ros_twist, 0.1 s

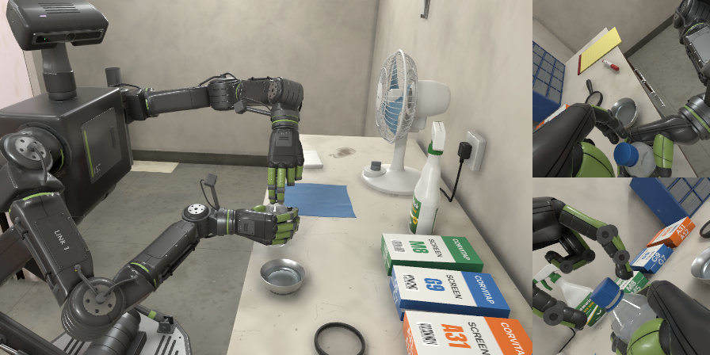R 568 -46 72, 74 67 -7, 68 -73 6, 0, tips 17 42 118, 21 55 122, 4 55 122, -12 59 122, -27 65 109. L 533 -72 136, 1 1 -100, -6 100 1, 48, tips 15 -16 124, 24 -78 125, 6 -79 125, -10 -41 61, -22 -40 55. Camera 593 -877 540, -10 90 -42, 99 11 1

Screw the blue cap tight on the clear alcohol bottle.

right_twist: {linear: {x: 0.000, y: 0.000, z: 0.000}, angular: {x: 0.00, y: 0.00, z: 0.00}}
right_gripper: {position: 0.000}
right_thumb: {thumb_x: 0.000, thumb_y: 0.000, thumb_z: 0.000}
right_index: {index_x: 0.000, index_y: 0.000, index_z: 0.000}
right_middle: {middle_x: 0.000, middle_y: 0.000, middle_z: 0.000}
right_ring: {ring_x: 0.000, ring_y: 0.000, ring_z: 0.000}
right_little: {little_x: 0.000, little_y: 0.000, little_z: 0.000}
left_twist: {linear: {x: -0.007, y: -0.004, z: 0.002}, angular: {x: -0.04, y: 0.03, z: 1.59}}
left_gripper: {position: 0.047}
left_thumb: {thumb_x: 0.000, thumb_y: 0.000, thumb_z: 0.000}
left_index: {index_x: 0.000, index_y: 0.000, index_z: 0.000}
left_middle: {middle_x: -0.002, middle_y: 0.014, middle_z: 0.000}
left_ring: {ring_x: 0.000, ring_y: 0.000, ring_z: 0.000}
left_little: {little_x: 0.000, little_y: 0.000, little_z: 0.000}
